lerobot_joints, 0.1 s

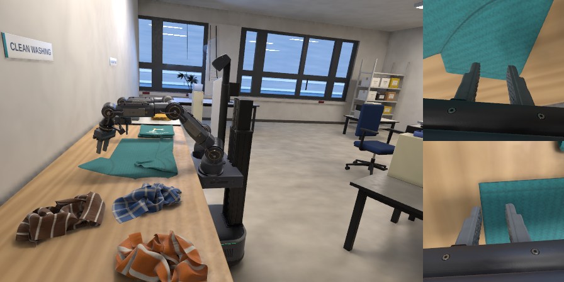R joints 3 51 11 41 -29 90 -86, 636 -265 856, 0 0 -100, -100 0 0, 31. L joints -10 48 -23 44 6 75 -34, 674 235 893, 24 -13 -96, 47 88 0, 34. Torso joints 338. Base. Camera 376 1491 1318, -21 -94 -28, -98 20 7
{"right_j1.pos": 3.4, "right_j2.pos": 51.3, "right_j3.pos": 11.5, "right_j4.pos": 41.1, "right_j5.pos": -29.0, "right_j6.pos": 89.8, "right_j7.pos": -85.7, "right_grip.pos": 28, "left_j1.pos": -10.4, "left_j2.pos": 47.9, "left_j3.pos": -22.9, "left_j4.pos": 44.2, "left_j5.pos": 5.9, "left_j6.pos": 75.0, "left_j7.pos": -34.2, "left_grip.pos": 31, "t1.pos": 338.3, "forward.pos": 0.0, "left.pos": 0.0, "turn_left.pos": 0.0}

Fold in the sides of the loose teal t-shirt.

{"right_j1.pos": 3.4, "right_j2.pos": 51.3, "right_j3.pos": 11.5, "right_j4.pos": 41.1, "right_j5.pos": -29.0, "right_j6.pos": 89.8, "right_j7.pos": -85.7, "right_grip.pos": 28, "left_j1.pos": -6.9, "left_j2.pos": 49.6, "left_j3.pos": -19.6, "left_j4.pos": 42.9, "left_j5.pos": 9.4, "left_j6.pos": 67.9, "left_j7.pos": -37.7, "left_grip.pos": 31, "t1.pos": 338.3, "forward.pos": 0.2, "left.pos": 0.0, "turn_left.pos": 0.0}
